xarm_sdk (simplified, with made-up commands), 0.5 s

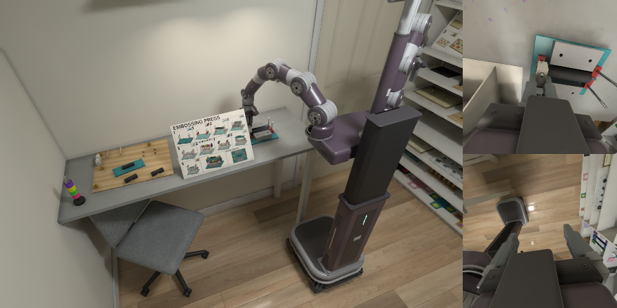R 231 -470 329, 0 0 -100, 0 -100 0, 94. L 495 379 101, 0 0 -100, -1 -100 0, 17. Base. Camera -844 913 1094, 73 -22 -65, -34 -94 -5
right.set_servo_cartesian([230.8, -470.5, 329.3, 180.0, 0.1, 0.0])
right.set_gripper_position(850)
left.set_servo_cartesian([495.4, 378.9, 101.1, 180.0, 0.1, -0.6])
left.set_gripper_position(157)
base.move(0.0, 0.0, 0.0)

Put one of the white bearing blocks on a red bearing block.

right.set_servo_cartesian([230.7, -470.6, 329.3, 180.0, 0.1, 0.0])
left.set_servo_cartesian([495.4, 378.8, 88.4, 180.0, 0.0, -0.6])
left.set_gripper_position(0)
base.move(0.0, 0.1, 0.0)
